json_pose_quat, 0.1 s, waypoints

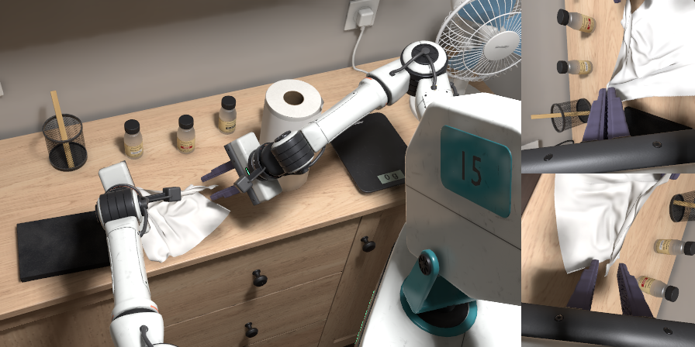R 521 -280 898, 61 -7 -79, 71 -39 58, 31. L 647 -163 942, 35 -62 -70, -60 42 -68, 2. Camera 176 516 1962, 19 -62 -76, -92 -39 9
{"right": {"position": [0.521, -0.280, 0.898], "rotation": [0.205, 0.796, 0.511, 0.253], "gripper": 0.031}, "left": {"position": [0.647, -0.163, 0.942], "rotation": [0.037, -0.373, 0.843, -0.387], "gripper": 0.002}}

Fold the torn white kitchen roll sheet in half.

{"right": {"rotation": [0.201, 0.797, 0.510, 0.252], "gripper": 0.015}, "left": {"position": [0.646, -0.163, 0.942], "rotation": [0.035, -0.370, 0.844, -0.387], "gripper": 0.003}}
